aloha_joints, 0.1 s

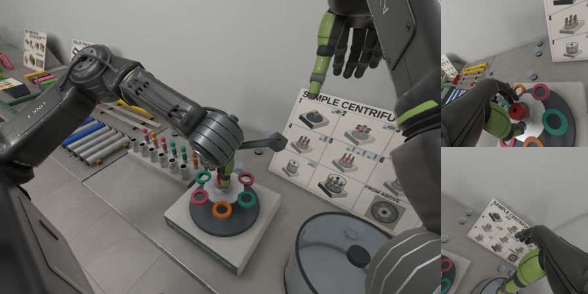R joints 131 34 -84 70 -89 99 -144, 521 -213 422, 0 0 -100, 100 0 0, 96, tips 15 -12 123, 21 106 124, 4 106 125, -13 107 122, -28 104 102. L joints 120 -7 -100 86 94 -106 132, 427 -65 170, 0 0 -100, -70 -71 0, 42, tips 15 -18 124, 24 -75 125, 7 -75 125, -10 -41 66, -21 -39 59. Torso joints 330. Base. Camera 164 -307 550, 57 54 -62, 67 -74 -3
[2.092, -0.121, -1.738, 1.508, 1.636, -1.847, 2.307, 0.44, 0.015, -0.018, 0.124, 0.024, -0.075, 0.125, 0.007, -0.075, 0.125, -0.010, -0.041, 0.066, -0.021, -0.039, 0.059, 2.291, 0.595, -1.473, 1.225, -1.561, 1.724, -2.509, 1.00, 0.015, -0.012, 0.123, 0.021, 0.106, 0.124, 0.004, 0.106, 0.125, -0.013, 0.107, 0.122, -0.028, 0.104, 0.102, 0.330, 0.000, 0.000, 0.000]

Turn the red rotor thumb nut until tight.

[2.092, -0.120, -1.739, 1.509, 1.636, -1.845, 2.305, 0.43, 0.015, -0.020, 0.124, 0.024, -0.073, 0.125, 0.007, -0.074, 0.125, -0.010, -0.041, 0.066, -0.021, -0.039, 0.059, 2.290, 0.595, -1.473, 1.224, -1.561, 1.723, -2.510, 1.00, 0.015, -0.012, 0.123, 0.021, 0.106, 0.124, 0.004, 0.106, 0.125, -0.013, 0.107, 0.122, -0.028, 0.104, 0.102, 0.330, 0.000, 0.000, 0.000]
